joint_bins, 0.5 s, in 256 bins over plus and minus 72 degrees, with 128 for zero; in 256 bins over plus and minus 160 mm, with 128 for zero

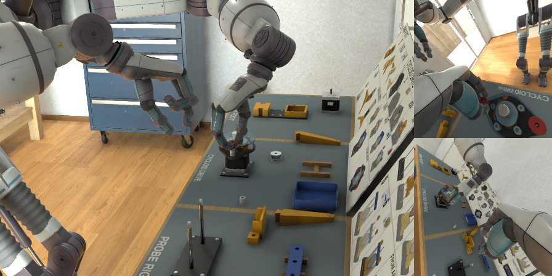R joints 85 85 -48 130 77 -52 3, 618 -333 254, 32 -7 -95, 73 66 20, 10, tips 21 36 153, 24 79 155, 9 55 93. L joints 121 22 -102 83 131 -73 -82, 682 -65 111, 0 2 -100, 69 72 2, 16, tips 21 -39 153, 33 -75 154, 9 -76 154. Torso joints 442. Base. Camera 950 -1467 691, -21 90 -37, 98 22 -4

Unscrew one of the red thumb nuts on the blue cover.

128 128 128 128 128 128 128 23 128 128 128 128 128 128 128 128 128 148 140 104 158 104 189 218 2 128 128 128 128 128 128 128 128 128 127 128 128 128
